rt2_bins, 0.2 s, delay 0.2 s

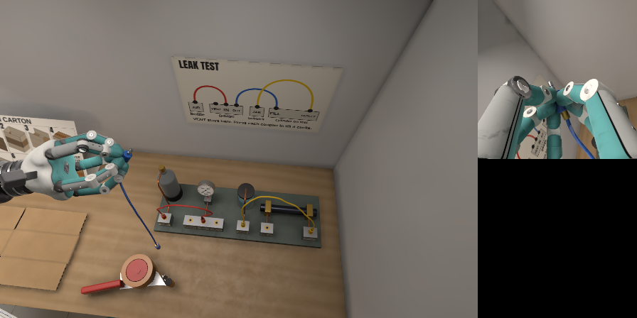R 503 -95 653, 59 -81 -1, 0 1 -100, 14, tips 0 -13 142, 9 -3 140, 13 10 143, -13 10 143, -9 -3 140. Base. Camera 337 -389 1069, 49 19 -85, 37 -93 0

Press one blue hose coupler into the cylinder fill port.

0 128 128 128 128 128 128 254 128 128 128 128 128 128 128 128 128 128 128 128 128 128 128 128 128 128
